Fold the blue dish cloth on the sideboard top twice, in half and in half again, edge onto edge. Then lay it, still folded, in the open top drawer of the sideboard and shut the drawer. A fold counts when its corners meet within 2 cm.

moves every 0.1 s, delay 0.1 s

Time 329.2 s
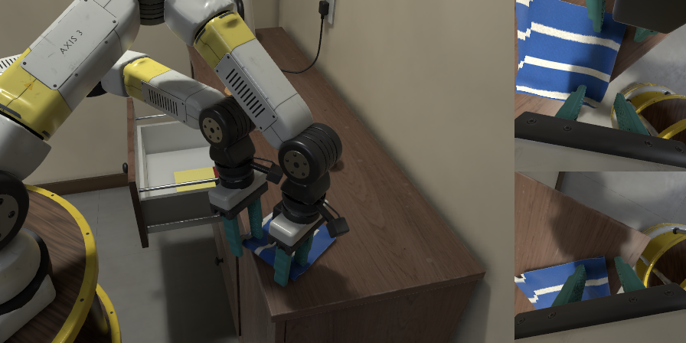C536 R518662391494600503438499422051e461541424 L498662409511599492438501422051e417590461

L499499500
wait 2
R499500500 L499500499
R499501500 L499501499
R499501500 L499502500
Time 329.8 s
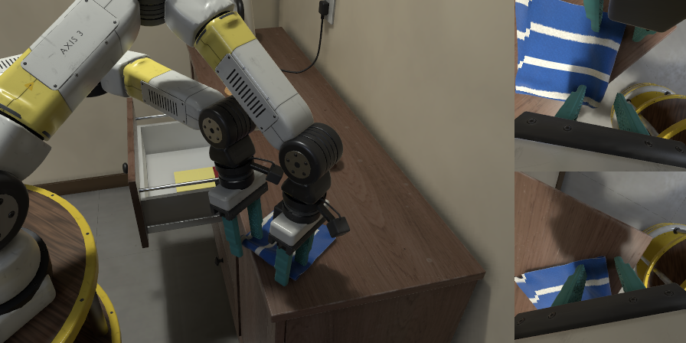C536 R518662392494600503438499422051e461541424 L498662409511599492438501422051e417590461

R498501500 L499502500
R499501500500500500493 L500502500500500500493
R500500501 L501502502
R501500503500500500487 L501502503499500500487
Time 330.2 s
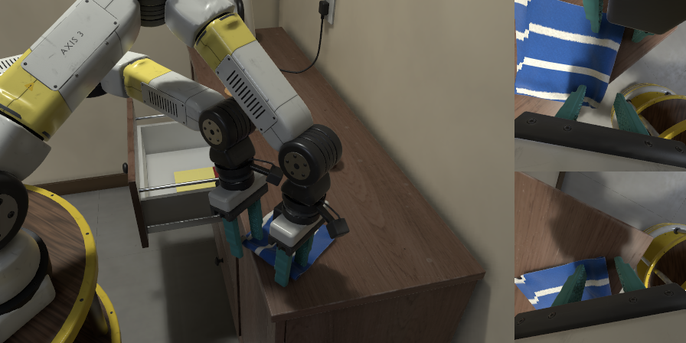C536 R518663392494600503438499422050e461541424 L498663409511599492438501422051e417590461

R501501503 L501502503
R501500503500499500481 L501502503500500500481
R501500502 L500502502
R501501503500500500490 L500502502500500500491
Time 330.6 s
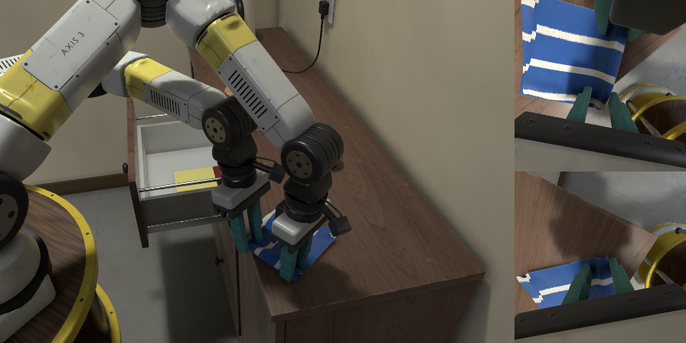C536 R519663393494600503438499421031e461542424 L499663410511599492438501422031e417590461

R501501503500500500490 L501502503
R501501502500500500497 L501502503499500500495
R501501503 L501503503
R501501503500500500492 L501503503500500500493
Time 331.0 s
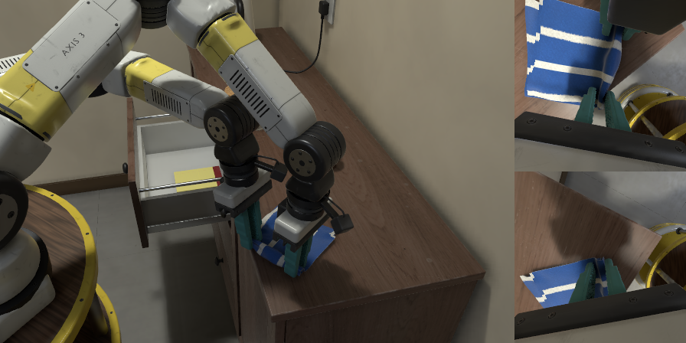C536 R521663394494600504438499421018e461542424 L500663411511599492438501422018e417590461

R501501503 L501502504
R501501503500500500494 L501502503500500501494
R502502504500500500494 L501503504500500500494
R501501503 L501503503
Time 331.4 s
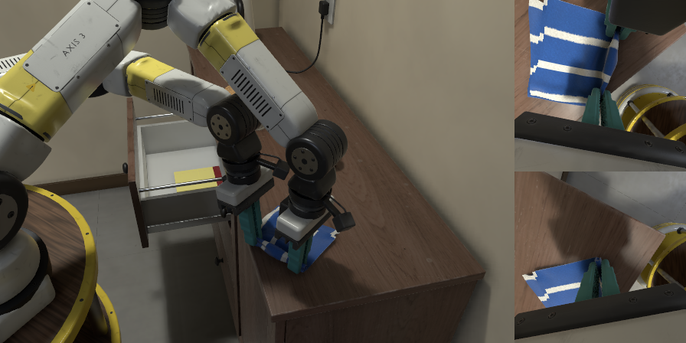C536 R522663396494600504438499421008e462543425 L501663412511599492438500422006e417590461

hold
hold
L499502501500499500490
R499502500
